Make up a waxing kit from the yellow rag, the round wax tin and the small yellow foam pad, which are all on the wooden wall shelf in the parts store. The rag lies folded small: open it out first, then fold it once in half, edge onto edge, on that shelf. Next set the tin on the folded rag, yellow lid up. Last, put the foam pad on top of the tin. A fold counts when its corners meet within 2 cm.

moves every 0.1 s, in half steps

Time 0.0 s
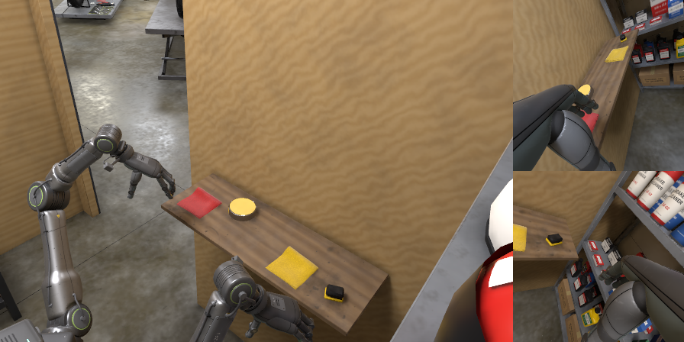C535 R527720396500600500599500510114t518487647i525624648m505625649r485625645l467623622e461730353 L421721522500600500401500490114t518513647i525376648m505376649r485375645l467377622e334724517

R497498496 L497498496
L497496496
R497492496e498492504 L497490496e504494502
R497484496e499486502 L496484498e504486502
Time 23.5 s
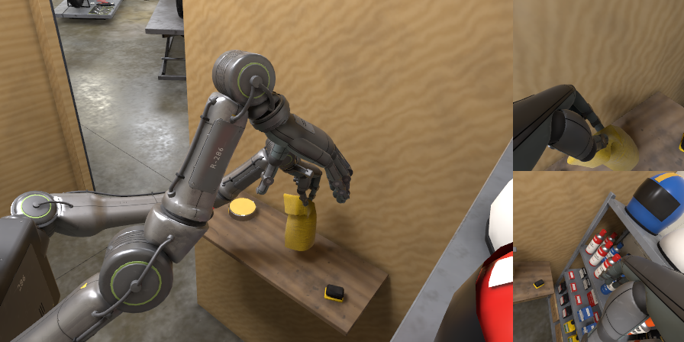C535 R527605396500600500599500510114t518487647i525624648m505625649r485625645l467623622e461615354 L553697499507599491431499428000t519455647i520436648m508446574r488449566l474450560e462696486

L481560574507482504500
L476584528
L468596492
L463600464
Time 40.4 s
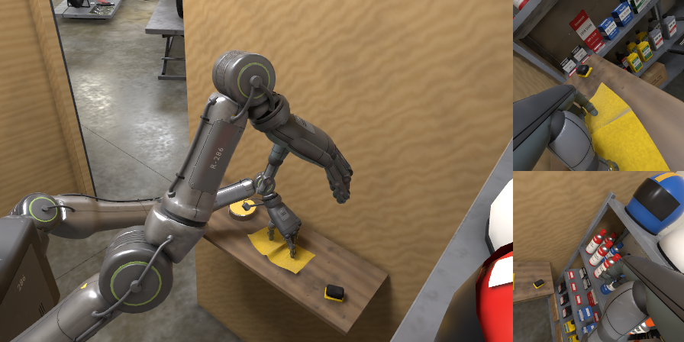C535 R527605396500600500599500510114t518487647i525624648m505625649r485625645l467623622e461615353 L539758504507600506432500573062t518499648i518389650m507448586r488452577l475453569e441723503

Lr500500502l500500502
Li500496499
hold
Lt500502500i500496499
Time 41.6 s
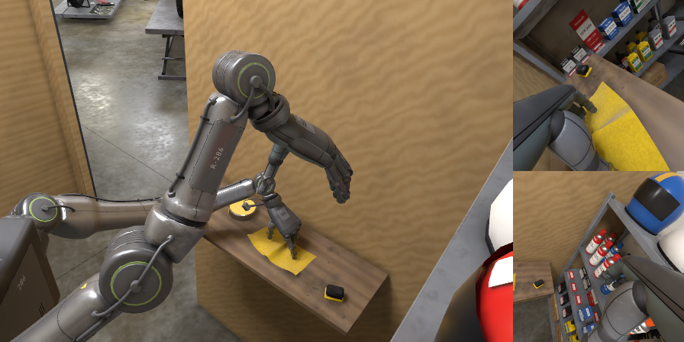C535 R527605396500600500599500510114t518487647i525624648m505625649r485625645l467623622e461615353 L539758504506600506432500574074t518507648i518382649m507448588r488452579l474453571e441723503

L496460500t500499500i500501500
L497444501501486503500t500496500i500505500
L499440502499468502500t500493500i500508500
L498452504497446501500t500490500i500510500
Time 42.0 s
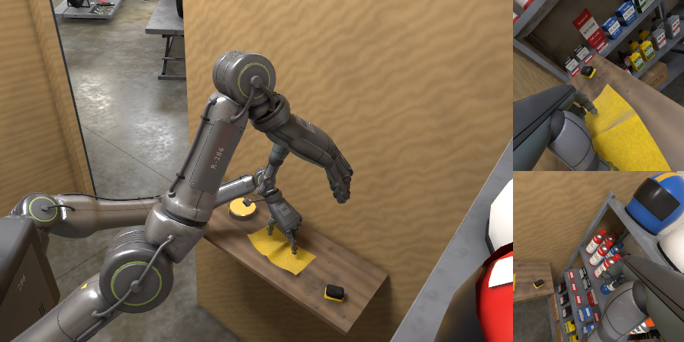C535 R528605396500600500599500510114t518487647i525624648m505625649r485625645l467623622e461615353 L539752505505600507428499570067t518503648i518388649m507448588r488452579l474453571e441721504

L499466506496430498500t500490500i500510500
L499478506496422498500t500489500i500510500
L501486507496418498500t500489500i500510500
L503486504495418497500t500489500i500510500
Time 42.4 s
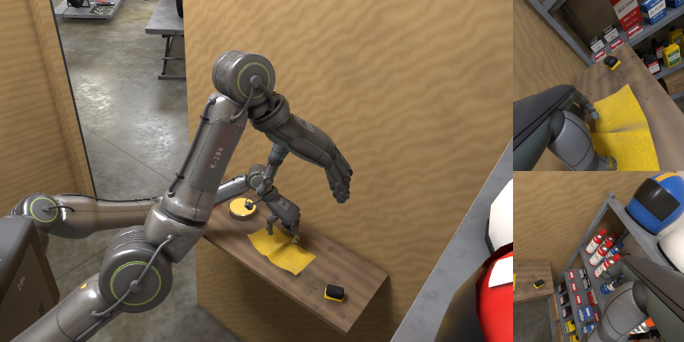C535 R527605396500600500599500510114t518487647i525624648m505625649r485625645l467623622e461615353 L539748506502600506407500537047t518489648i518401649m507448588r488452579l474453571e437726505

L502488505495416497500t500490500i500505500
L503488504495416497500t500497500i500505500
L500488504496416498500t500498500
L502488505496416498500t500497500i500505500m500500499
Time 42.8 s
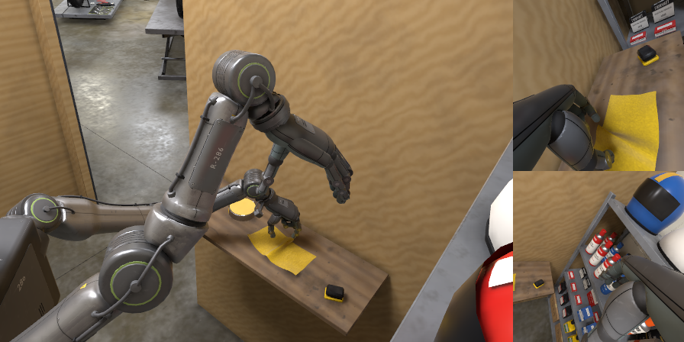C535 R527605396500600500599500510114t518487647i525624648m505625649r485625645l467623622e461615353 L539746507501600504400501498036t518481648i518407649m507448588r488452579l474453571e437730503

L501488507496416500500t501487498i501512498m500500497r500500497l501500497
L502488505496418500500t500499500i500501500m500501500r500501500l501500500
L500488504497420501500m500500501r500500501
L501490503498428499500i499494501m500500502
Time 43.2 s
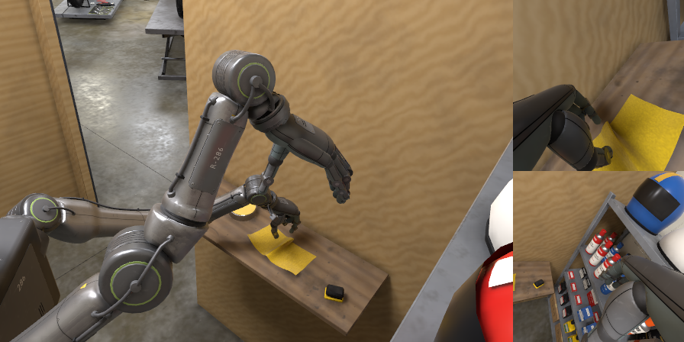C535 R527605396500600500599500510114t518487647i525624648m505625649r485625645l467623622e461615353 L540745509500600501414500449029t518477648i518412649m507449588r488452578l475453570e441732496

L499490502500440500500t500502500
L497494501500458500500
hold
hold
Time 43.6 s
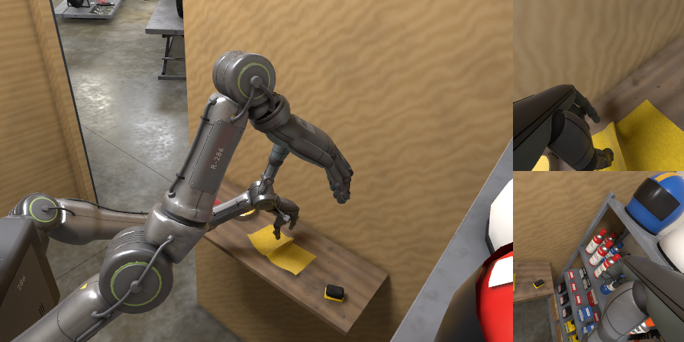C535 R528605396500600500599500510114t518487647i525624648m505625649r485625645l467623622e461615353 L540744509500600500431500428032t518479648i518410649m507448588r488452579l475453571e445731491

L496496498
hold
hold
L497500496500502500500
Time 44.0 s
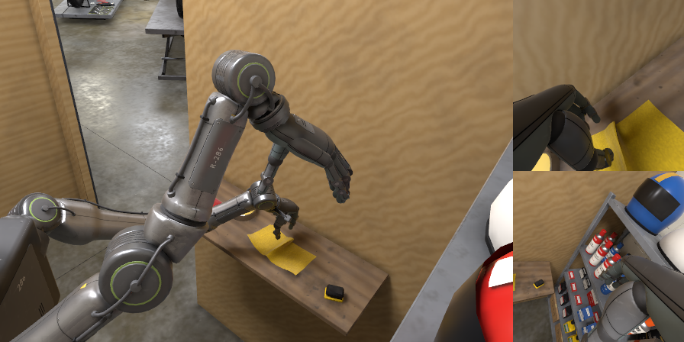C535 R527605396500600500599500510114t518487647i525624648m505625649r485625645l467623622e461615353 L540744509500600500432500427032t518479648i518410649m507448588r488452579l475453571e445731491

L498518495496508495500
L497540494492516494500
L494554494488518489500
L495556497486518488500
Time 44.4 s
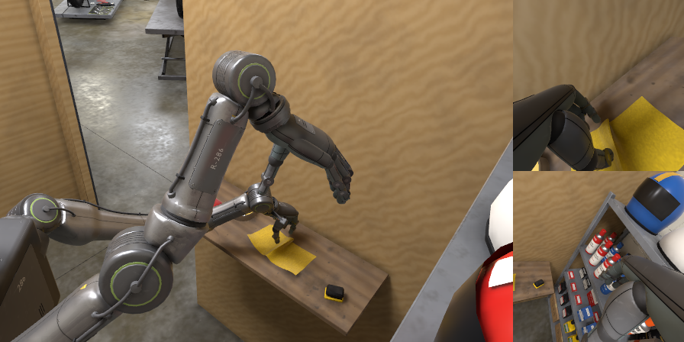C535 R528605396500600500599500510114t518487647i525624648m505625649r485625645l467623622e461615353 L540750509503600496426500432032t518479648i518410649m507448588r488452579l475453571e442734493

L495548497486514488500
L495538497488508489500
L496530495490504490500
L495526497491502491500
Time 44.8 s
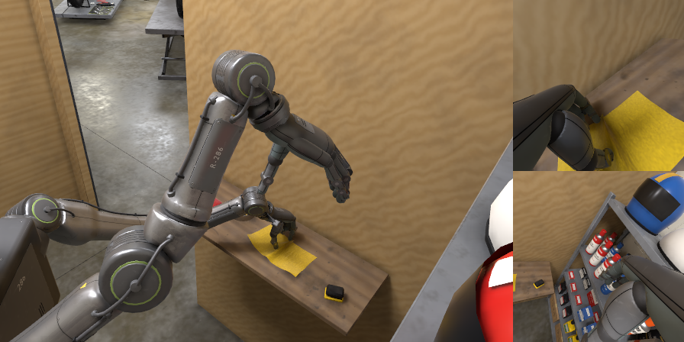C535 R527605396500600500599500510114t518487647i525624648m505625649r485625645l467623622e461615353 L540757508509599489423500436032t518479648i518410649m507448588r488452579l475453571e436738496

L496516498
L496510498496500495500
hold
hold
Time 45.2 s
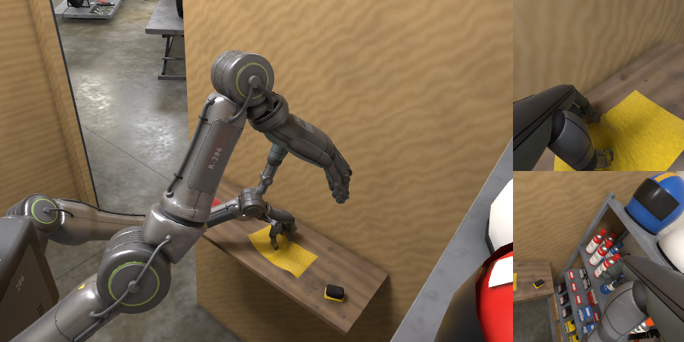C535 R527605396500600500599500510114t518487647i525624648m505625649r485625645l467623622e461615353 L540757508512598487423501436032t518479648i518410649m507448588r488452579l475453571e434740497

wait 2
L496508498
hold
Lt500498500i500501500
Lt500494500i500505500
L496506498t500491500i500509500
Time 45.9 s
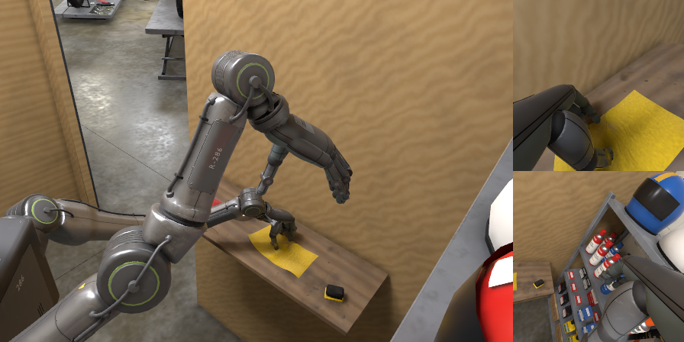C535 R527605396500600500599500510114t518487647i525624648m505625649r485625645l467623622e461615353 L540757508513598487423502436029t518477648i518411649m507448588r488452579l475453571e434740497

Lt500489500i500511500
Lt500496500i500504500
Lt500489497i501512497m500500497r500500497l500500498
L496506495t501481495i502519495m500500496l500500497
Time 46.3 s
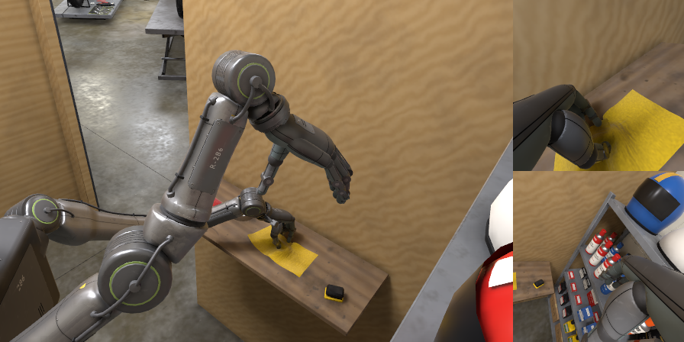C535 R527605396500600500599500510114t518487647i525624648m505625649r485625645l467623622e461615353 L540758508512598487423501436017t518468648i518418649m507448588r488452579l475453571e434740497

Lt501481495i502519495m500500496r500500496l501500497
Lm500500496r500500497l501499497
Lm500500496r500500497l501499497
L497502496t500496500i500503500m500500496r500500497l500500497
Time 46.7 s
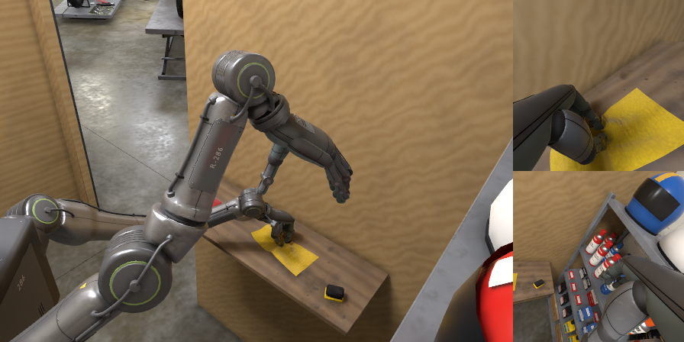C535 R527605396500600500599500510114t518487647i525624648m505625649r485625645l467623622e461615353 L540758508512598487423501436000t519454644i520433645m507448583r488452574l475453567e433740497

Lt500500501i500500501m500500496r500500497l500500497
L499504497t500502501i500498501m500500496r500499497
L499506497t499503501i499498501r500499497l500499498
Lt499503501i499496502m500499499r499499498
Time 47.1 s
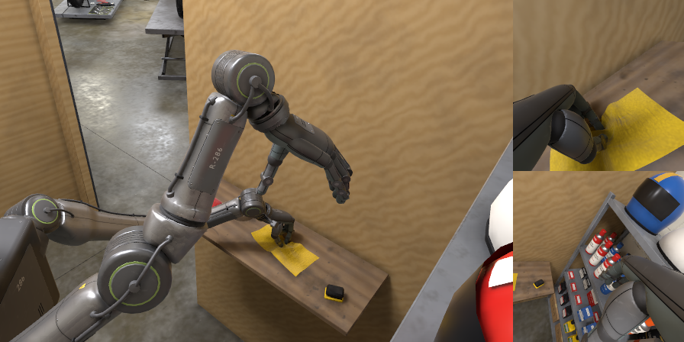C535 R527605396500600500599500510114t518487647i525624648m505625649r485625645l467623622e461615353 L540758508512598487423501436000t519456646i520433646m508448577r489451570l475452563e434740497

Lt500504501i499495502m500499501r499499500l500499500
Lt500500501i500498501m500500504r500499502l500500502
Lt501492498i501505499m500500503
Lt502485495i502512496m500499500r500499500l501500500
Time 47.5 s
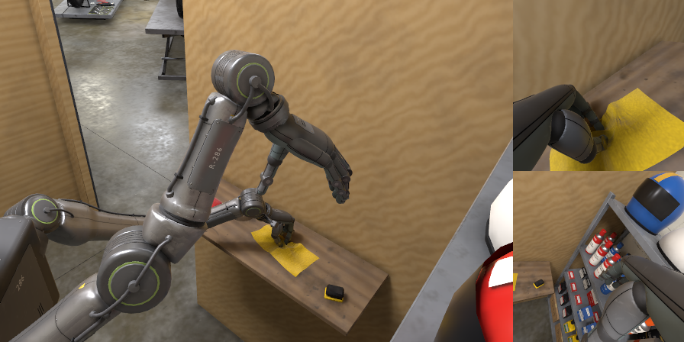C535 R527605396500600500599500510114t518487647i525624648m505625649r485625645l467623622e461615353 L540758508512598487423501436000t519456646i520434647m508448580r488450571l474452564e434740497

Lt501484494i502513495m500499497r499499498l500499498
Lm500500497r499499497
Lm500500497r500499497l500499498
hold
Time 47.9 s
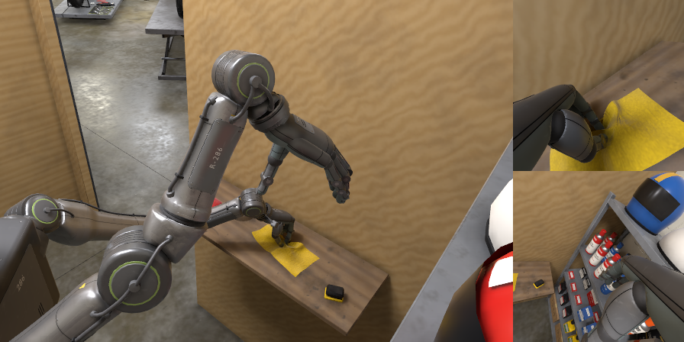C535 R527605396500600500599500510114t518487647i525624648m505625649r485625645l467623622e461615353 L540758508512598487423501436000t519454646i520435646m508447577r488449568l474451562e434740497

Li502513496
Ll500500499
Li502513495m500500499
Lt501484495i502514495
L496492495
L484478487
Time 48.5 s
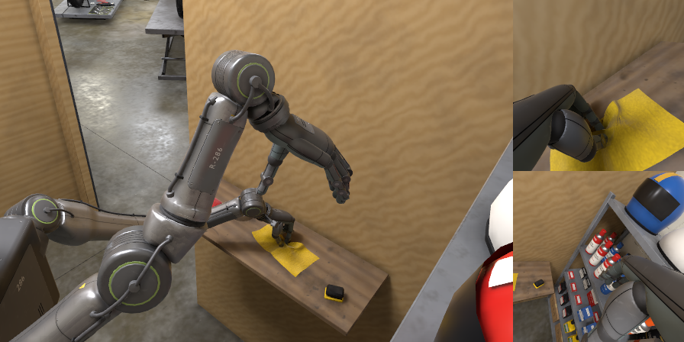C535 R527605396500600500599500510114t518487647i525624648m505625649r485625645l467623622e461615353 L540758508512598487423501436000t519454646i520435647m508447575r488449567l474450560e434740497

L476462478500500504500t502483494i503515494r500500499
L470446472t502482494
L470444472
L476458481
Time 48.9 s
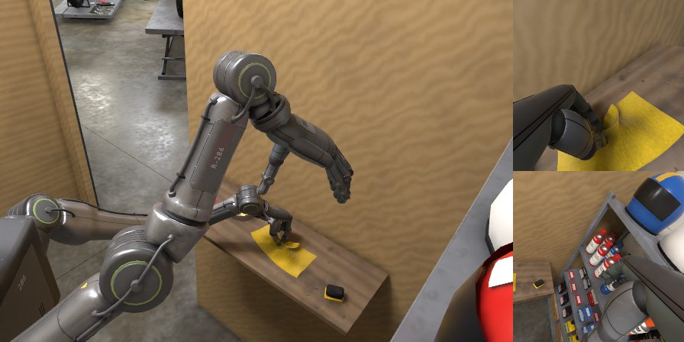C535 R528605396500600500599500510114t518487647i525624648m505625649r485625645l467623622e461615353 L537753506510599487423500436000t519453647i520435648m508447574r488449566l474450560e434739498

L486476488t501482493i502516494
hold
hold
Li502517493
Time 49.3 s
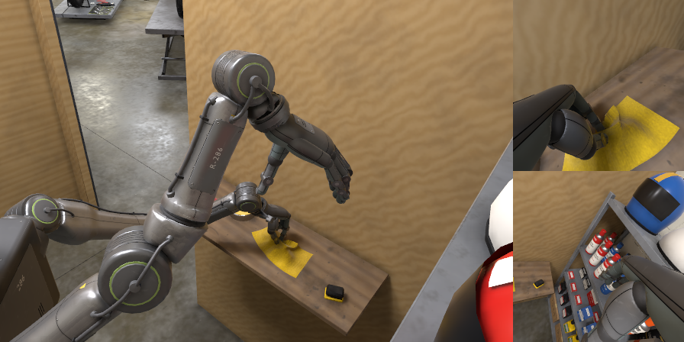C535 R527605396500600500599500510114t518487647i525624648m505625649r485625645l467623622e461615353 L535750504510599487423499436000t519453647i520435648m508447574r488449566l474450560e434739498

hold
hold
hold
hold
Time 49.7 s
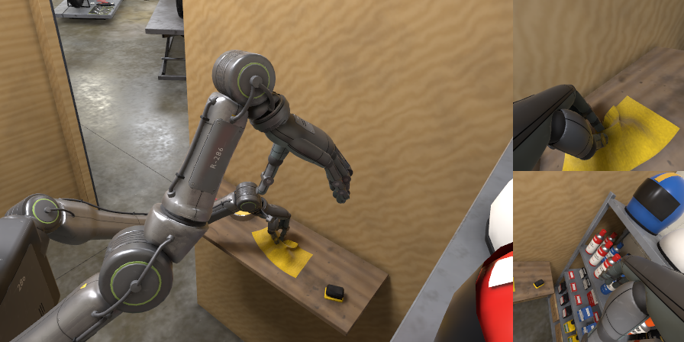C535 R527605396500600500599500510114t518487647i525624648m505625649r485625645l467623622e461615353 L535750504510599487423499436000t519453647i519435648m508447574r488449566l474450560e434739498

hold
L509510505505500503500
L518524512511500506500
L524534515511500508500
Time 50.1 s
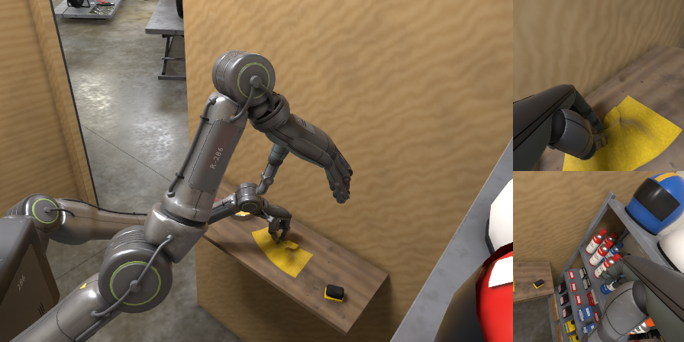C535 R527605396500600500599500510114t518487647i525624648m505625649r485625645l467623622e461615353 L536751505509599488423499436000t519453647i519435648m508447574r488449566l474450560e435739497

L522536514510498507500
L518534512
L511530508i503516493
L504520505503500499500t500492497i501506497m500500502r500501502l501501502
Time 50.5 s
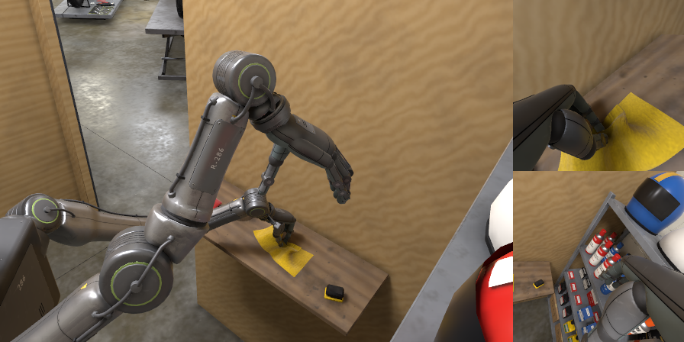C535 R528605396500600500599500510114t518487647i525624648m505625649r485625645l467623622e461615353 L540757508505600492423499436000t519453647i519435648m508447574r488449566l474450560e437738494

Lt499512500i499488501m500501509r500502508l501502506
L498504499t499525501i498476502m500501508r500502507l500501506
Lt499527501i498473502m499501510l501502508
Lt500517501i499475501r500502504
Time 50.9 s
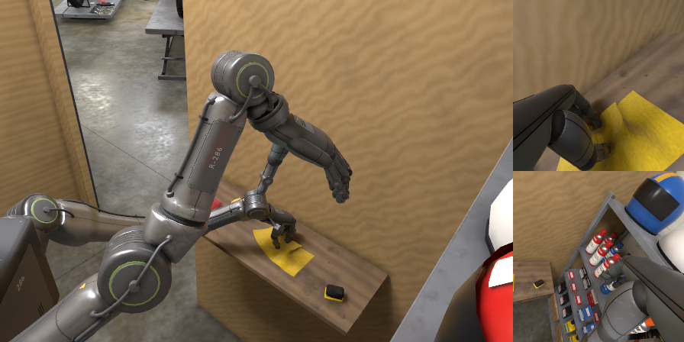C535 R527605396500600500599500510114t518487647i525624648m505625649r485625645l467623622e461615353 L540758508506600493423500436023t518474648i518418649m508448584r488451574l474453567e437739494

Lt500509500i499482500
Li499487500m500499502r500500502l500500501
Lt500505500r500499502
Li500493500
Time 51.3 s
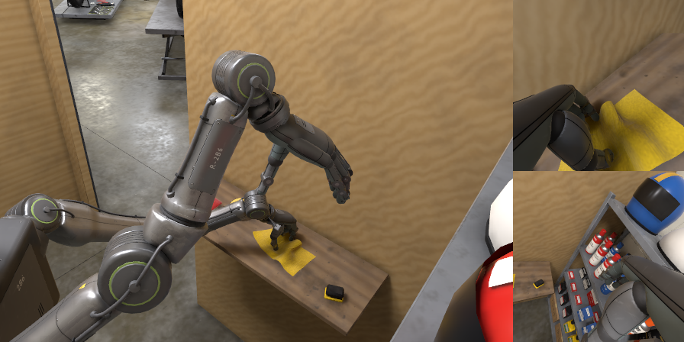C535 R527605396500600500599500510114t518487647i525624648m505625649r485625645l467623622e461615353 L540758508506600493423500436036t518480648i518404649m507448589r489452578l475454571e437739494

Lt500501500i500496500
Lt500494500i500504500m500500499r500500499l500500499
L496500498t501488499i501513500m500500496r500500497l501500497
L497486501t502481497i502520498r500500496
L497470505t501485497m500500496r500500496l501499497
